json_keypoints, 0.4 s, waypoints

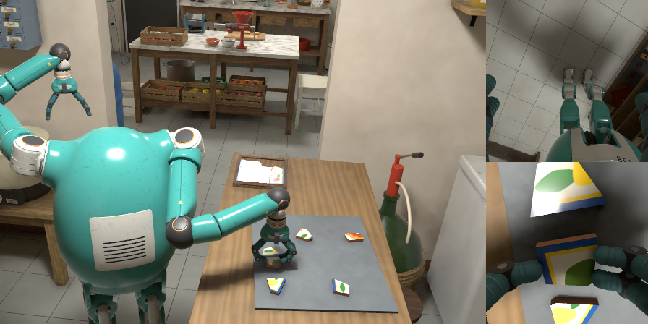R -297 -449 36, 0 0 -100, -27 -96 0, 42, tips 0 -30 130, 12 30 131, -12 29 130. L 420 128 314, 0 0 -100, 0 -100 0, 126, tips 0 75 145, 12 -74 147, -12 -74 147. Base. Camera -1354 58 993, 83 -31 -46, -32 -94 4
{"right": {"points": [-296.9, -448.6, 155.8, -288.5, -419.1, 35.7, -305.2, -478.4, 35.8], "thumb": [0.0, -29.6, 129.7], "index": [11.5, 29.5, 130.5], "middle": [-11.5, 28.6, 130.3]}, "left": {"points": [420.1, 128.3, 434.0, 420.2, 55.4, 313.9, 420.2, 201.5, 314.1], "thumb": [0.0, 75.1, 145.4], "index": [11.5, -74.1, 146.5], "middle": [-11.5, -74.1, 146.5]}, "base": [0.0, 0.0, 0.000]}

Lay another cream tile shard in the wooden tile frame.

{"right": {"points": [-254.2, -470.8, 171.8, -247.6, -449.0, 51.8, -261.2, -492.9, 51.8], "thumb": [0.0, -22.5, 126.8], "index": [11.5, 22.5, 128.5], "middle": [-11.5, 23.6, 128.3]}, "left": {"points": [420.4, 128.3, 433.9, 420.5, 55.4, 313.8, 420.5, 201.5, 314.0]}}
